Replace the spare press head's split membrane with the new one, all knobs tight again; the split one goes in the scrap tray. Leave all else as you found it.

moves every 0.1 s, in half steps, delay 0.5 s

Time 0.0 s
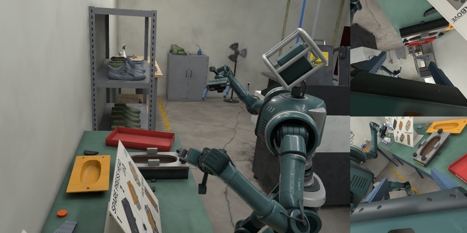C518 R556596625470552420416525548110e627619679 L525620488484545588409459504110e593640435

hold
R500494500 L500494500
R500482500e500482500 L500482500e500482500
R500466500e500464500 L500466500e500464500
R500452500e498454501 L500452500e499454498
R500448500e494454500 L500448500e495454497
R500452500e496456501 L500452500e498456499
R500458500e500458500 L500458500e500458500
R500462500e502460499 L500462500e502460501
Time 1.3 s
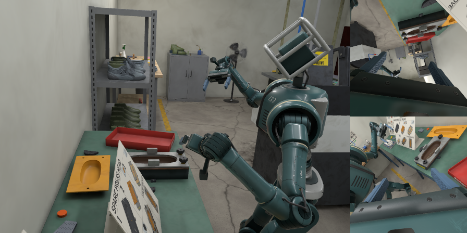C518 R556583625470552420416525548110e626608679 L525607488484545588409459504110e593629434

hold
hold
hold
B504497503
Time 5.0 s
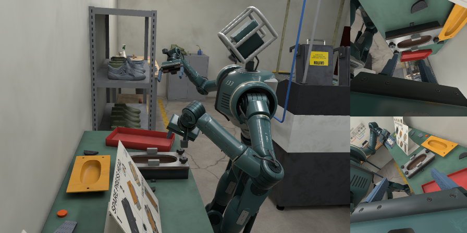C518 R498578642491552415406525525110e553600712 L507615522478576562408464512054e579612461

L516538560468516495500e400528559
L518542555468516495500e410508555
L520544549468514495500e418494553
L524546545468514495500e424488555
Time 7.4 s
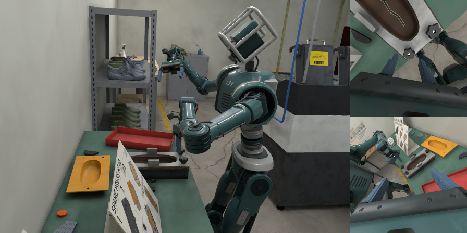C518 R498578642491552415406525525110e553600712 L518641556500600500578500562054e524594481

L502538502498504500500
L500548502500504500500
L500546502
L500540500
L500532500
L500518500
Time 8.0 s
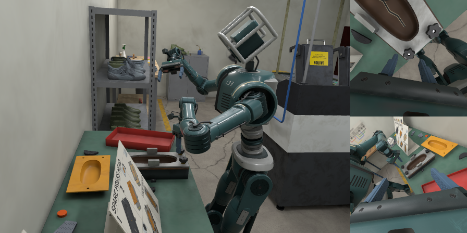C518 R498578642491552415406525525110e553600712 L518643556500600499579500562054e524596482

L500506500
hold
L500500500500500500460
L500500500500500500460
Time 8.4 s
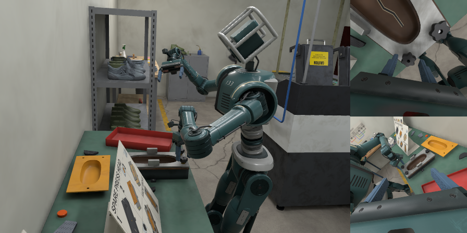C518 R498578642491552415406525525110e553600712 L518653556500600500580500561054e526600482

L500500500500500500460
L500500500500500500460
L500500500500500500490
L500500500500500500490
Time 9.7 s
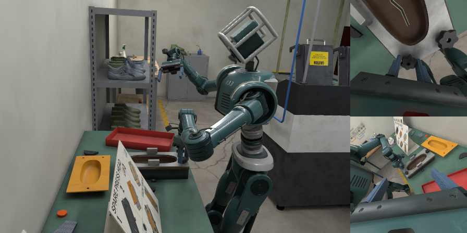C518 R498578642491552415406525525110e553600712 L518654556500600500558500581036e526602482

L500496502502394500500
L500496502502394500500
L500496502502394500500
L500494502502394500500e502504500
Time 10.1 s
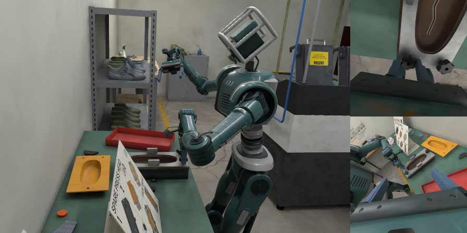C518 R498578642491552415406525525110e553600712 L518654556500600499485501599036e528606482

L500494502502392500500e498494498
L498494502502392500500
L498494502502394500500e500496498
L498494502502394500500
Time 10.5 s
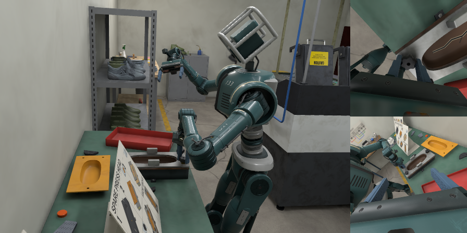C518 R498578642491552415406525525110e553600712 L518654556500600499420501560036e530610483

L498494502502394500500e498494496
L498492502502392502500e498492496
L498492502502392502500e502500500
L498492502502392502500e500496498
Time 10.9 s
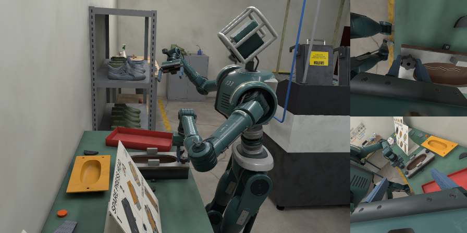C518 R498578642491552415406525525110e553600712 L518654556501600499403501478036e531612483

L498492502502394502500e498498498
L498492502502394502500e496494498
L498492502502394500500e498494498
L498490502502392500500e500496500
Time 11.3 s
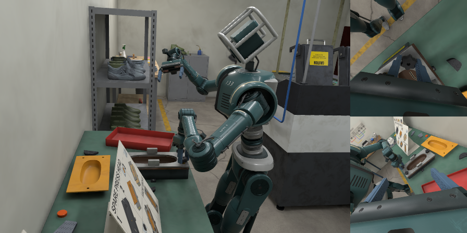C518 R498578642491552415406525525110e553600712 L518654556501600500438500422036e530611483

L498490502502392502500e498494498
L498490500502400502500e500498498
L498490500502436502500
hold
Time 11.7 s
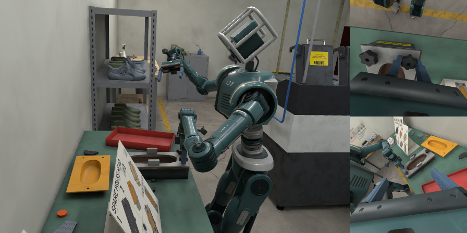C518 R498578642491552415406525525110e553600712 L518654556500600500510500401036e530611483

L498490500500496502500
hold
hold
L498490500500500502514
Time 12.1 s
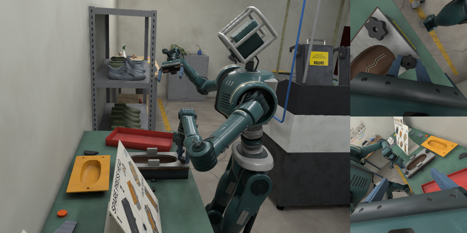C518 R498578642491552415406525525110e553600712 L518654556500600500580500440036e531611483

L498490500500500502511
hold
hold
L502502500500508498500
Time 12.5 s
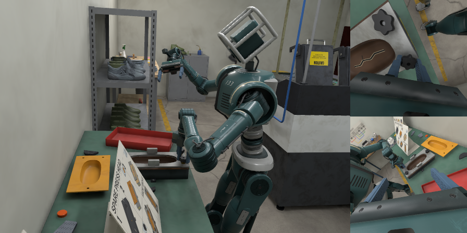C518 R498578642491552415406525525110e553600712 L518654556500600500583500444036e531612483

L502502500500546498500
L500502500500586500500
L500502500500606500500
L500502500500610500500
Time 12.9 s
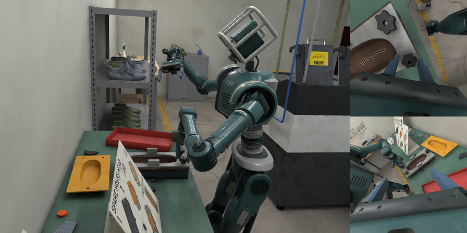C518 R498578642491552415406525525110e553600712 L518652556499600500583501444047e530611483

L500500500500610500500
L502500498500610502500
L502500500500610502500e490472494
L500500500500612500500
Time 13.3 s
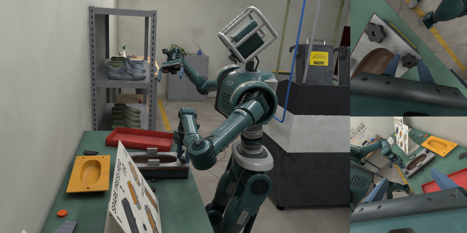C518 R498578642491552415406525525110e553600712 L518653557500600500553500415047e530609483

L498500500500612500500
L500502500500610500500
L502500500500610500500
L502500500500610500500
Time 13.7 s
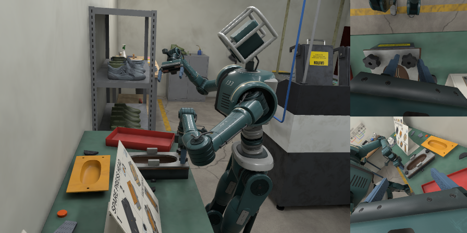C518 R498578642491552415406525525110e553600712 L518653556500600500476500403047e528605482

L500500500500610502500
L500502500500610500500
L500500500500612500500
L500500500500612500500e492478500
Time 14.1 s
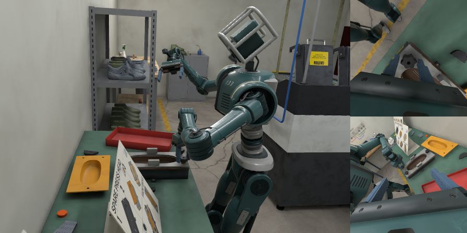C518 R498578642491552415406525525110e553600712 L518653556500600500413501450047e526600481

L500500500500612500500
L500500500500610500500
L500502500500610500500
L500500500500610500500
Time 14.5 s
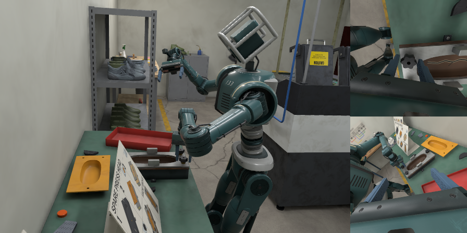C518 R498578642491552415406525525110e553600712 L518653557501600500404501528047e525597481

L500500500500612500500e492478502
L500500500500612500500
L500502500500610502500
L500502500500610500500
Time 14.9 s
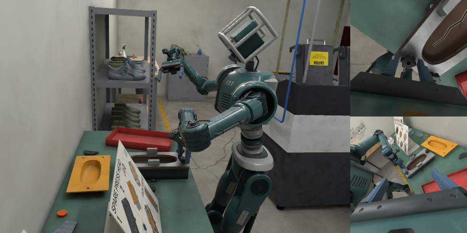C518 R498578642491552415406525525110e553600712 L518653556500600500454501589047e523593482

L500500500500610500500
L500500500500604500500
L500500500500566500500
L500500500500526500500
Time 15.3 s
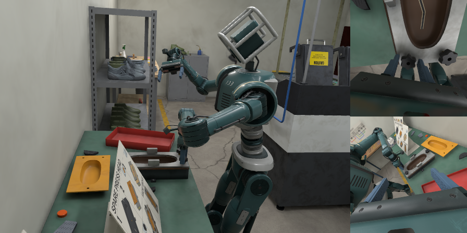C518 R498578642491552415406525525110e553600712 L518654556500600499532501595047e522589482

hold
L500500500500500500460
L500500500500498500460
L500500500500500500460
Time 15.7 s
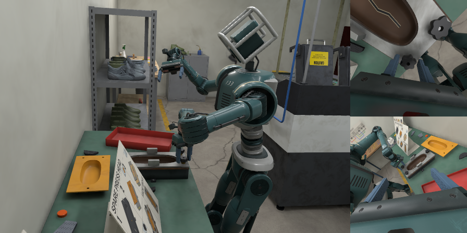C518 R498578642491552415406525525110e553600712 L518654556500600499588500547047e521586482

L502500500500500500463
L502500500500492500500
L502500500500454500500
L502498500500414500500e502506498
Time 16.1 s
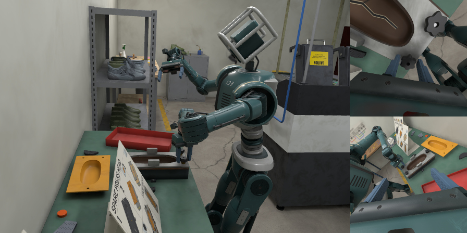C518 R498578642491552415406525525110e553600712 L518654557500600499590500543039e521586482

L502498500500392500500
L502498500500386500500
L502498500500386500500
L502498500500386500500
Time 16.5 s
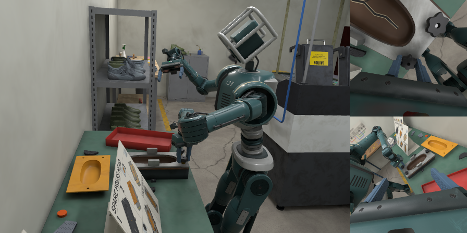C518 R498578642491552415406525525110e553600712 L518654556500600499588501548036e521586482

L502498500502386500500
L502496502502386500500
L502496502502386500500e506512498
L502496502502386500500
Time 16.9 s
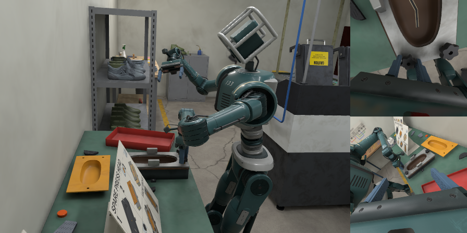C518 R498578642491552415406525525110e553600712 L518654556500600499520501598036e522589482

L502496502502384500500
L500496502502384500500
L500494502502386500500
L500494502502386500500
